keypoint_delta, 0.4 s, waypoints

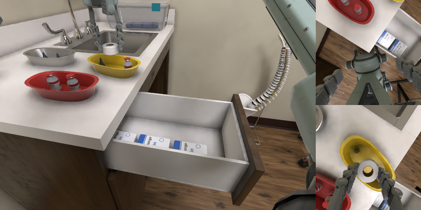R -147 148 507, -2 99 16, 99 0 13, 46. L -125 35 230, 0 100 0, 84 0 55, 116. Camera 1104, 0 60 80, 100 0 0

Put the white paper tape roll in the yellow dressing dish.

R500506501504500504493500502 L500500500
